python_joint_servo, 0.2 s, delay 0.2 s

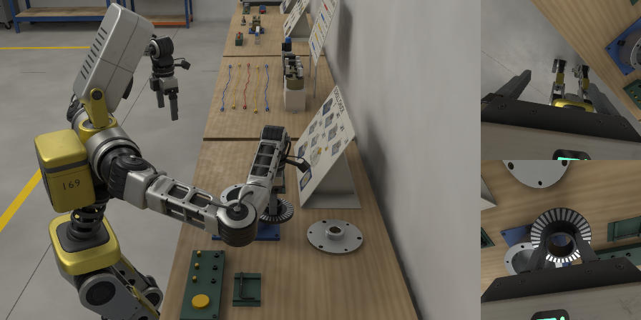R joints 73 58 -60 107 85 -107 77, 425 -282 127, 0 0 -100, -52 -86 0, 53. L joints 131 50 -94 122 -53 98 -105, 299 167 277, 0 0 -100, 0 -100 0, 110. Torso joints 403. Base. Camera -193 -1266 912, 41 77 -48, 88 -48 -2
right.servo_j([1.272, 1.013, -1.056, 1.863, 1.491, -1.865, 1.341])
right.gripper.move(0.053)
left.servo_j([2.285, 0.866, -1.644, 2.137, -0.924, 1.716, -1.837])
left.gripper.move(0.110)
torso.move(0.403)
base.move(0.000, 0.000, 0.000)

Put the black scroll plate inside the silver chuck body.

right.servo_j([1.393, 0.834, -1.223, 1.938, 1.537, -1.812, 1.620])
right.gripper.move(0.043)
left.servo_j([2.276, 0.873, -1.651, 2.158, -0.938, 1.700, -1.831])
torso.move(0.410)
